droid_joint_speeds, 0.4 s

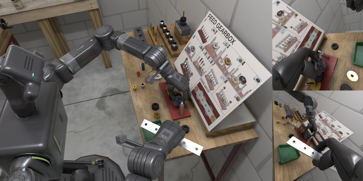R joints 106 59 -82 118 -96 44 -162, 507 -107 138, 25 28 -93, 62 69 37, 26, tips 15 25 124, 24 66 125, 6 67 125, -10 43 56, -22 42 51. L joints 110 37 -91 91 84 -60 23, 597 99 74, 0 0 -100, -83 56 0, 21, tips 14 -27 124, 23 -64 124, 6 -63 124, -10 -43 56, -22 -42 51. Torso joints 183. Base. Camera 404 -448 782, 2 67 -74, 98 -14 -10

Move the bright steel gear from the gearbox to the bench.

[0.00, 0.00, 0.00, 0.01, 0.00, 0.00, 0.01, 0.88, 0.000, 0.000, 0.000, 0.000, 0.000, 0.000, 0.000, 0.000, 0.000, 0.000, 0.000, 0.000, 0.000, 0.000, 0.000, 0.00, 0.00, 0.00, 0.01, 0.00, 0.00, 0.00, 0.68, -0.002, 0.033, 0.007, 0.002, -0.018, 0.004, 0.000, -0.018, 0.005, 0.000, 0.007, 0.022, 0.003, 0.006, 0.018, 0.000, 0.000, 0.000, 0.000]
